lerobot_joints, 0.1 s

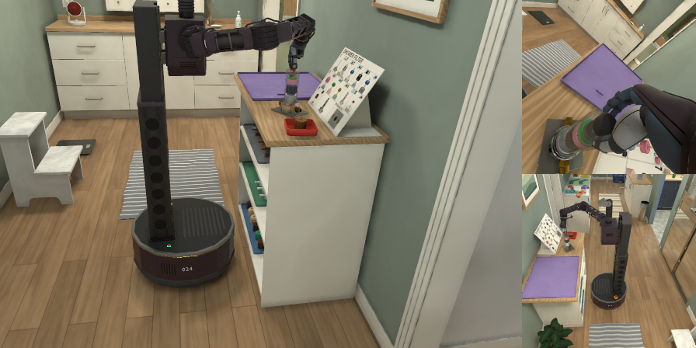R joints 107 46 -99 95 125 -64 -42, 485 -97 1070, -1 -1 -100, 8 100 -1, 39, tips 13 14 105, 20 65 106, 5 65 105, -8 33 55, -18 33 50. Torso joints 659. Base. Camera -34 -1785 1463, 21 86 -46, 98 -21 5
{"j1.pos": 106.8, "j2.pos": 46.3, "j3.pos": -98.8, "j4.pos": 94.9, "j5.pos": 125.5, "j6.pos": -64.2, "j7.pos": -42.1, "grip.pos": 48, "thumb_x.pos": 12.8, "thumb_y.pos": 13.7, "thumb_z.pos": 104.7, "index_x.pos": 20.4, "index_y.pos": 65.1, "index_z.pos": 105.5, "middle_x.pos": 4.9, "middle_y.pos": 65.3, "middle_z.pos": 105.2, "ring_x.pos": -8.5, "ring_y.pos": 33.4, "ring_z.pos": 54.9, "little_x.pos": -18.1, "little_y.pos": 32.7, "little_z.pos": 49.9, "t1.pos": 658.6, "forward.pos": 0.0, "left.pos": 0.0, "turn_left.pos": 0.0}

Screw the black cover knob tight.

{"j1.pos": 105.1, "j2.pos": 39.0, "j3.pos": -98.6, "j4.pos": 81.9, "j5.pos": 136.0, "j6.pos": -79.8, "j7.pos": -71.6, "grip.pos": 32, "thumb_x.pos": 12.8, "thumb_y.pos": 19.0, "thumb_z.pos": 104.6, "index_x.pos": 19.4, "index_y.pos": 59.5, "index_z.pos": 105.5, "middle_x.pos": 4.9, "middle_y.pos": 59.9, "middle_z.pos": 105.2, "ring_x.pos": -8.6, "ring_y.pos": 33.5, "ring_z.pos": 54.5, "little_x.pos": -17.5, "little_y.pos": 33.0, "little_z.pos": 49.2, "t1.pos": 657.8, "forward.pos": 0.0, "left.pos": 0.0, "turn_left.pos": 0.0}
